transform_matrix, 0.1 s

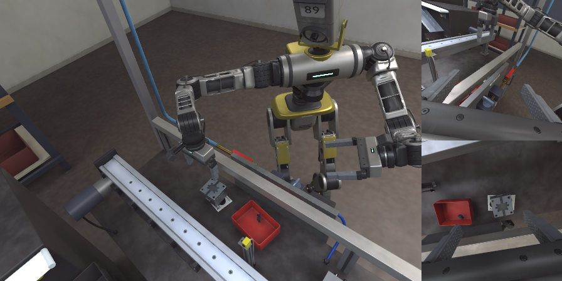R 405 -482 278, 0 0 -100, -69 -72 0, 108. L 474 -90 329, -28 -92 -26, -96 29 -2, 110. Camera 962 -362 967, -70 -9 -71, 4 99 -16
right matrix: 0.721 -0.693 0.004 0.405 -0.693 -0.721 -0.001 -0.482 0.004 -0.002 -1.000 0.278; gripper: 0.108
left matrix: -0.091 -0.956 -0.280 0.474 -0.246 0.294 -0.924 -0.090 0.965 -0.016 -0.262 0.329; gripper: 0.110

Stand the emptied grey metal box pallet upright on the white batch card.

right matrix: 0.721 -0.692 0.003 0.407 -0.692 -0.721 -0.002 -0.482 0.004 0.000 -1.000 0.282
left matrix: -0.091 -0.956 -0.280 0.475 -0.246 0.294 -0.924 -0.090 0.965 -0.016 -0.262 0.329
